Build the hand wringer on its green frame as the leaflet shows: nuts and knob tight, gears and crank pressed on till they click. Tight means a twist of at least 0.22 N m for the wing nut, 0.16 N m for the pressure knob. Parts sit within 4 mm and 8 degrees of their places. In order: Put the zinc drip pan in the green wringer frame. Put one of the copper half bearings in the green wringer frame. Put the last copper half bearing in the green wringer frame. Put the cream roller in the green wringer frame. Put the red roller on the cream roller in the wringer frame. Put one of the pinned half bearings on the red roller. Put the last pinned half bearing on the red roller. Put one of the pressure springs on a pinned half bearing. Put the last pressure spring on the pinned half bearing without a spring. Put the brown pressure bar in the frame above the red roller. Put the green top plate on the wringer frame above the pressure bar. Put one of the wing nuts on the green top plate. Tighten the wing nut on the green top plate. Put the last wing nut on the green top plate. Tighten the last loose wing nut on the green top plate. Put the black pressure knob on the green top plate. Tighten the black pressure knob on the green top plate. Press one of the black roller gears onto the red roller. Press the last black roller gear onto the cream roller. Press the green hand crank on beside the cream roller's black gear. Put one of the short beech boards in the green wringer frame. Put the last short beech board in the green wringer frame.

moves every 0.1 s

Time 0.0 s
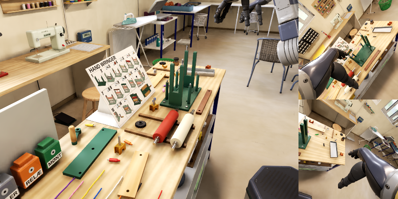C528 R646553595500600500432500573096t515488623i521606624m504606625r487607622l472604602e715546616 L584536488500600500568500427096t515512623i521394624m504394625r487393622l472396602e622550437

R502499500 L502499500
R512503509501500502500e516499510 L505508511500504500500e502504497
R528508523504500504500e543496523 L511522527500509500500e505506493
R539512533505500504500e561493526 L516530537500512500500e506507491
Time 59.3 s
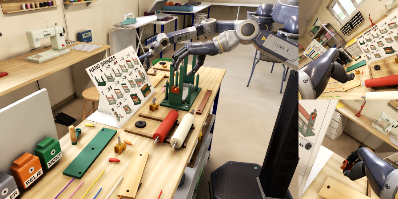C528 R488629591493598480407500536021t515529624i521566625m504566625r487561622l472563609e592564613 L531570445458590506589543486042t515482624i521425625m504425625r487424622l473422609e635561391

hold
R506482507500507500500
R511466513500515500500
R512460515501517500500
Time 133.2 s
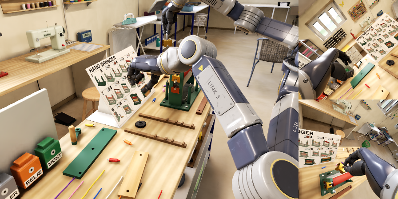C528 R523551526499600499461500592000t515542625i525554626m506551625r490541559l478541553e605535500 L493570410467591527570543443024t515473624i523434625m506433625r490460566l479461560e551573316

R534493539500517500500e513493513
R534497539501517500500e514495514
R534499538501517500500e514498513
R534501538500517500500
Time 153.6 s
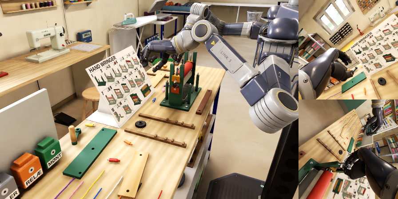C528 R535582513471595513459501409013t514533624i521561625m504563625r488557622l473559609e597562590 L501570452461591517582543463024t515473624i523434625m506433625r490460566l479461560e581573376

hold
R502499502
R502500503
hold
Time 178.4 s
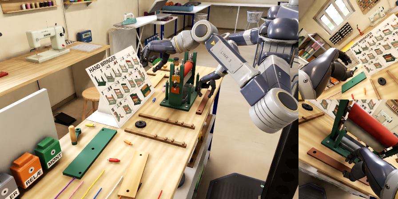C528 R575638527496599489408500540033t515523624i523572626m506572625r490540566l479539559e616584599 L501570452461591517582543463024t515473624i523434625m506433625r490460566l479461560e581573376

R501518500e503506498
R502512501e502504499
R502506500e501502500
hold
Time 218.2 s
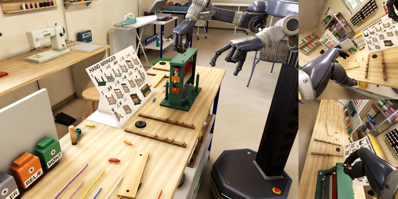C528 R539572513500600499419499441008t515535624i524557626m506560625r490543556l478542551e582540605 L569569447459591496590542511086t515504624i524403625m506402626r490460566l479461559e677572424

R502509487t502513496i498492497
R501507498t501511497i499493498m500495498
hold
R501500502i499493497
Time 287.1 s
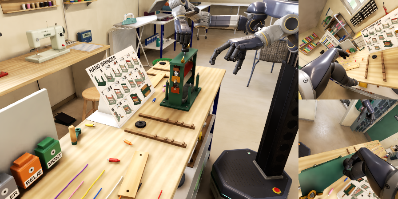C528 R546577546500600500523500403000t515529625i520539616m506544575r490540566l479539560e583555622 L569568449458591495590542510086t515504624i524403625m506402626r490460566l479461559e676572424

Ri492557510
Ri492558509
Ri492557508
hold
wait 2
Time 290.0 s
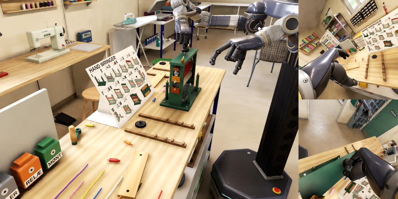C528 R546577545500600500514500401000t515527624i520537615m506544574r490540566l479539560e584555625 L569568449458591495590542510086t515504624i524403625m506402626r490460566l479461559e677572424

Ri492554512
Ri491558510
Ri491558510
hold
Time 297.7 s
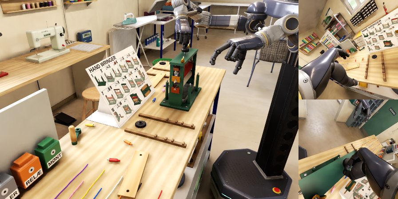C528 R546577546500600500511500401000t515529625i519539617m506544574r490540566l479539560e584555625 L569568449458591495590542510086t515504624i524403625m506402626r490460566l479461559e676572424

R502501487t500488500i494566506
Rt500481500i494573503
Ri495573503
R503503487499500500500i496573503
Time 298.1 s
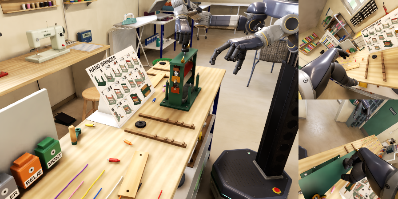C528 R546576546500600501511501401016t515511625i519540617m506544574r490540566l479539560e584555625 L569568449458591495590542510086t515504624i524403625m506402626r490460566l479461559e676572424

R503505487499501500500
hold
hold
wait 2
Rt500516500i494537510
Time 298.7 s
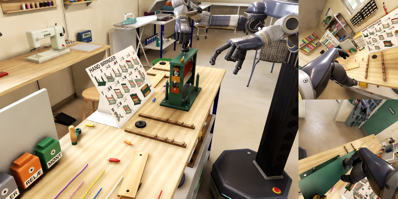C528 R546577546500600500510500400017t515510625i519539617m506544574r490540566l479539560e584555625 L569568449458591495590542510086t515504624i524403625m506402626r490460566l479461559e676572424

Rt500512500i495526509
Rt501519498i497516507m500500498r500500498l500500498
Rt501510500i495531511m500499500r499500500l500500499
Rt500506500i493538512m500500501
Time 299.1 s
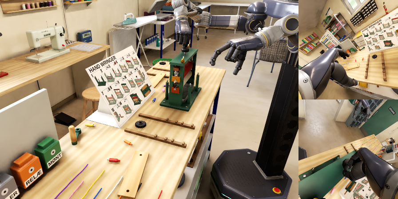C528 R546577545500600500510500400000t515526625i520535614m506543574r490540566l479539559e584555625 L569569448458591495590542511086t515504624i524403625m506402626r490460566l479461559e677572424

Ri492546513m500500501r500500501l500500501
Ri492552512
Ri491556511
Rt500501500i491557510
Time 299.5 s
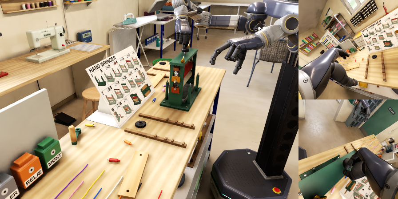C528 R546577546500600500510500400000t515528625i519539616m506544574r490540566l479539560e584555625 L569568449458591495590542510086t515504624i524403625m506402626r490460566l479461559e676572424

Ri491558510
hold
Ri492557508
hold
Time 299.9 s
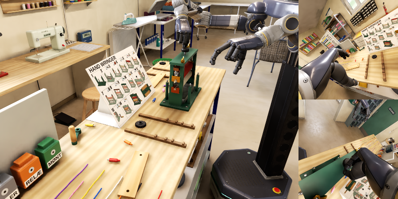C528 R546576546500600500510500400000t515528625i519539618m506543574r490540566l479539560e584555625 L569568449458591495590542510086t515504624i524403625m506402626r490460566l479461559e676572424

hold
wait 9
R502503488t500503500i492557508
R502502488t500495500i493564506
Rt500486500i494572502
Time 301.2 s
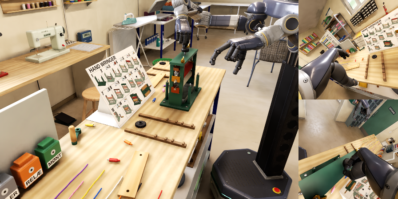C528 R546576546500600501510501400000t515526625i519539618m506543574r490540566l479539560e584555625 L569568449458591495590542510086t515504624i524403625m506402626r490460566l479461559e676572424

Rt501482500i495573502
R502503488t500486499i496573502
R502504488
R502505489
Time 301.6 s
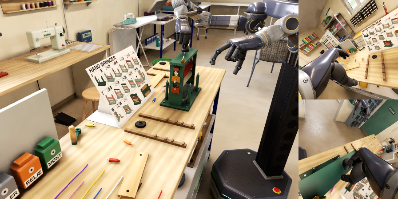C528 R546576545500600500510500400016t515510624i520538616m506543574r490540566l479539560e584555625 L569568449458591495590542510086t515504624i524403625m506402626r490460566l479461559e676572424

Rt500499500
Ri495574503
hold
R500506491t500512500i493557508
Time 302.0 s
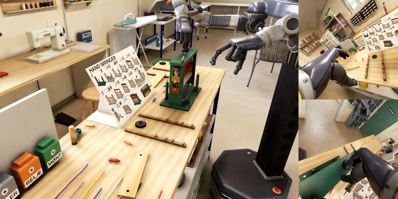C528 R547576545500600500510500401017t515509624i519541617m506543574r490540566l479539560e584555625 L569568449458591495590542510086t515504624i524403625m506402626r490460566l479461559e676572424

Rt500520500i495530510
Rt501515499i497518508m500500499r500500499l500500499
Rt502522495i499505504m500500497r500500497l500500498
Rt500502500i495524510m499500500r500501500l501500500
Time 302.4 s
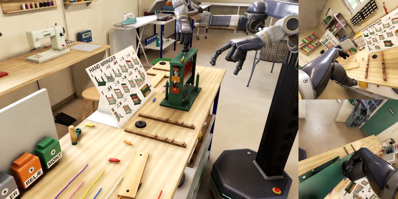C528 R547576543500600500510500401000t516527624i520538614m506544573r490540564l478539558e584555624 L569569448458591495590542511086t515504624i524403625m506402626r490460566l479461559e676572424

Rt499502501i494532512m500500501r500500501
Rt499503501i493538513l500500501
Rt499504500i492543512
Rt500504500i492548511
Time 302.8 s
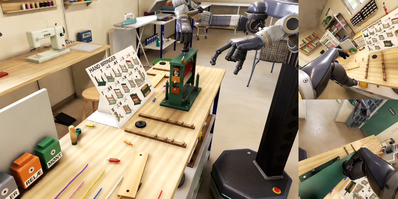C528 R547576544500600500510500401000t515528625i519541617m506544574r490540566l478539559e584555624 L569568449458591495590542510086t515504624i524403625m506402626r490460566l479461559e676572424

Ri491553509
Ri491555508
Rt500500499
Rt500499500
Rt500499500
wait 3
R499507493t500496500i492558506
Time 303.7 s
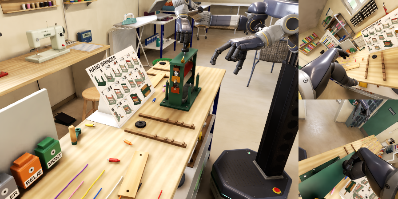C528 R547576545500600500510500401000t515529625i519543617m506544574r490540566l478539559e584555625 L570568449458591495590542510086t515504624i524403625m506402626r490460566l479461559e676572424

R499505493t500487500i493566503
Rt500481500i494570502e500500500
Ri497558495
R500505499500494500500i502501500
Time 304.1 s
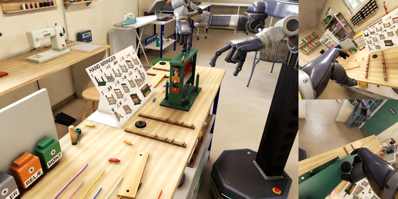C528 R546577541500600500512500401051t515511625i513612620m506544574r490540566l478539559e583554624 L569569447459591496590542511086t515504624i524403625m506402626r490460566l479461559e677572424

R502498503499487501500i502478505
R503497504499484501500i501475505
R502499502500484500500i501485502
R501501500501486500500
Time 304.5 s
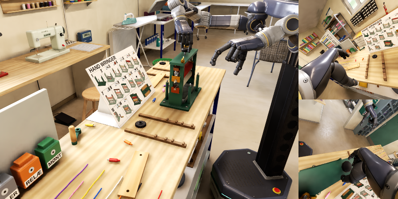C528 R547577542500600499535500406040t515510625i515586626m506544574r490540566l478539559e582555619 L569569448458591495590542511086t515504624i524403625m506402626r490460566l479461559e677572424

R500503500501490500500
R501502501500495500500
R502501502
hold
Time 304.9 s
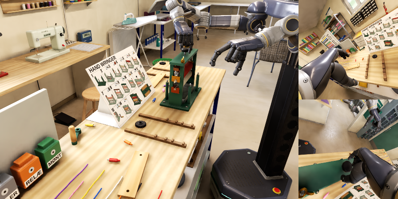C528 R547578542500600500541500409039t515510625i515585626m506544574r490540566l478539559e582555616 L569569448458591496590542511086t515504624i524403625m506402626r490460566l479461559e677572424

hold
Rt500502500i500497500
Rt500510500i500489500
Rt500510500
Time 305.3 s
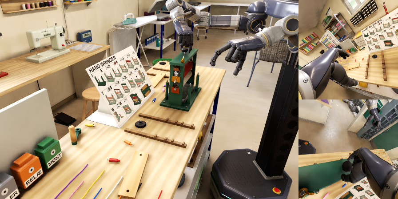C528 R547578542500600500541500409031t515515625i515578626m506544574r490540566l478539559e581555616 L569569448458591496590542511086t515504624i524403625m506402626r490460566l479461559e677572424

Rt500510500i500488500
Rt500509500i500491500
Rt500509500i500499500
Rt501506499i501489498
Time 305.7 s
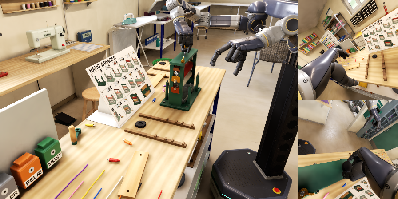C528 R547578542500600500541500409022t514522625i515575626m506544574r490540566l478539559e581555616 L569569448458591496590542511086t515504624i524403625m506402626r490460566l479461559e677572424

Rt502521494i503473492m500500497r500500498l501500498
Rt504534486i506459483r500500497
Rt504538484i507457481m500500497r500500497l501500497
Rt505541483i508456480m500500497r500500497
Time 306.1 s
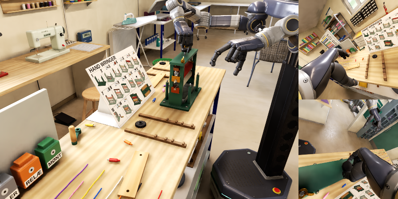C528 R547578542500600500541500409020t515523624i516572626m506544571r490540563l479539557e581555616 L569569448458591496590542511086t515504624i524403625m506402626r490460566l479461559e677572424

Rm500500497r500500497l501500498
Rt504540484m500500497r500500497l500500498
Rm500500497r500500497l500500498
hold
Rm500500497r500501497l500501498
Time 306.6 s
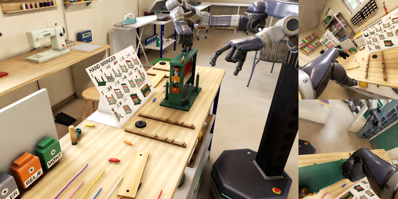C528 R547578542500600500541500409020t515523624i515572626m506544567r490540559l479539554e582555616 L569569448458591496590542511086t515504624i524403625m506402626r490460566l479461559e677572424

hold
hold
R500499502500517500500m500501498r499501499l500501499e503499515
R500499502500534500500
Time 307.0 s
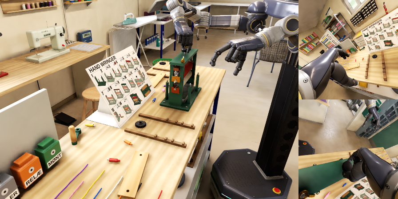C528 R547578542500600500531500405020t516523624i515572626m506544564r490541557l479540552e582555619 L569569448458591496590542511086t515504624i524403625m506402626r490460566l479461559e677572424

R500499502500540501500
R500499502499541501500r500501499l500501499e511493530
R500499502499541500500
R500499503499538500500
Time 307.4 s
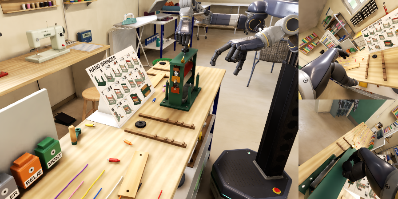C528 R547578542500600500472500404020t516523624i515572626m506545563r490542556l478542551e587552632 L569569448458591496590542511086t515504624i524403625m506402626r490460566l479461559e677572424

R500499503499524501500
R500499503500509501500
R500499503500502500500
hold
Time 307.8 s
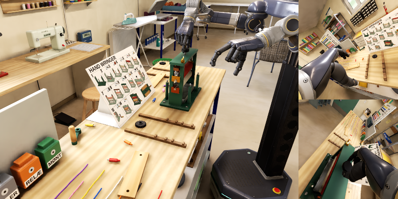C528 R547578542500600500452500412020t516523624i515572626m506545563r490542556l478542551e588550634 L569569447458591496590542511086t515504624i524403625m506402626r490460566l479461559e677572424

R500499503500503500500e501494500
R500499503500518500500e503484501
R500499503500534500500t502539483r500501500
R500500503500541500500
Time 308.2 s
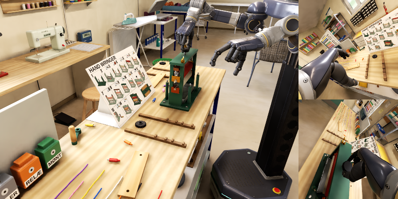C528 R547578542500600500431500428020t516523624i515572626m506545563r490542556l478542551e589544634 L569569448458591496590542511086t515504624i524403625m506402626r490460566l479461559e676572424

R500500504500543500500e500469484
R500499504500543501500e498470476
R499499504501543501500e493483469
R500499504501543500500e489495463
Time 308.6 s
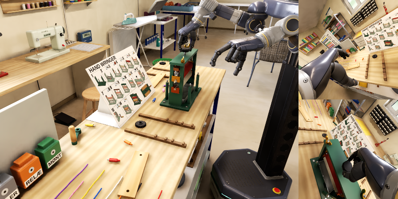C528 R547578541500600499401500483020t515523624i515572626m506545563r490543556l478542551e588533625 L569569447458591496590542511086t515504624i524403625m506402626r490460566l479461559e677572424

R500499505500540500500e491496463
R500499505500525500500
R501499505501510500500
hold
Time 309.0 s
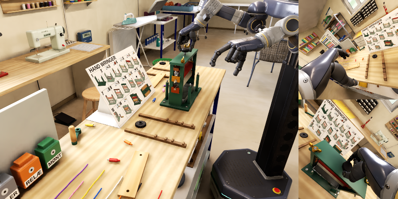C528 R547578541500600499402500521020t515523624i515572625m506545563r490543556l478542551e585532615 L569569447458591496590542511086t515504624i524403625m506402626r490460566l479461559e676572424

hold
R501499505501518500500
R501499505501536500500
R501499505501543500500e497500458
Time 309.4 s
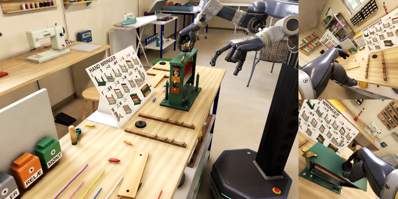C528 R546578541500600499411500546021t516523624i515572625m506545563r490543556l478542551e584532607 L569569448458591496590542511086t515504624i524403625m506402626r490460566l479461559e677572424

R501499505500540500500e499501462
R502498505500525500500
R502498505501509500500
hold
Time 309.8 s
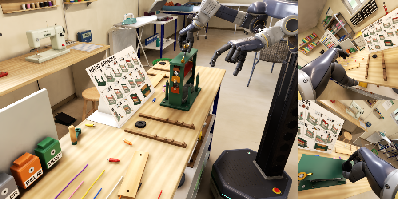C528 R546578541500600499435500576021t515522624i515572625m506545563r490543556l478542551e584533597 L569569447458591496590542511086t515504624i524403625m506402626r490460566l479461559e676572424

hold
R503499505500518500500e507484484
R503499505500534499500e515472468
R502498504501526500500e513480473
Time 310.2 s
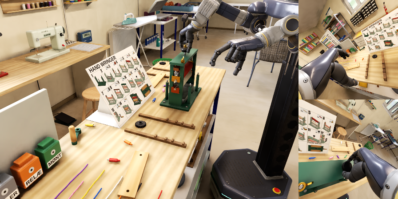C528 R546578542500600499456501590021t516522624i515571625m506545563r490543556l478542551e587526590 L569569448458591496590542511086t515504624i524403625m506402626r490460566l479461559e677572424

R503498504501511500500e505494488
Re501499497
hold
R503498504500500500500
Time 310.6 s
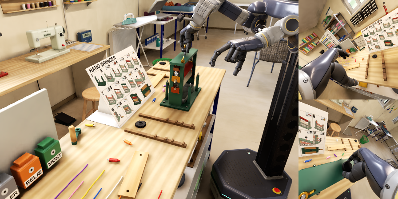C528 R546578542499600499464500593021t515522624i515571625m506545563r490543556l478542551e588524588 L569569448458591496590542511086t515504624i524403625m506402626r490460566l479461559e677572424

hold
R502499502t502541483
hold
R502499502500500500500
hold
R502499502
hold
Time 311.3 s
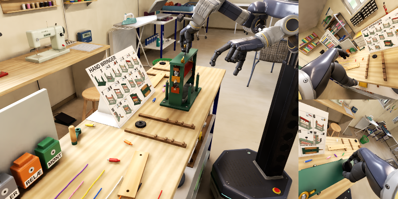C528 R546578542499600499464500593021t514522624i514572625m506545563r490543556l478542551e588525587 L569569448458591496590542511086t515504624i524403625m506402626r490460566l479461559e677572424

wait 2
Rt502539485i507459482
Rt500520495i503479494
Rt501500500i499500500
Rt500499500i499502500
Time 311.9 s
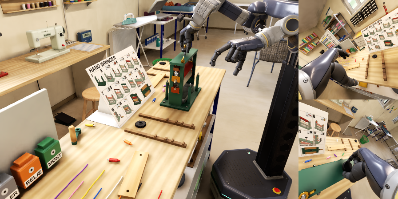C528 R546578542499600500464500593022t514521624i515572625m506545563r490543556l478542551e588525587 L569569448458591496590542511086t515504624i524403625m506402626r490460566l479461559e677572424

Rt501498500i500503500
Rt500497500i500503500
R501500501t500491500i500508500m500499503r500499502l500499502
Rt500490500i500510500m500499507r500497504l501498503
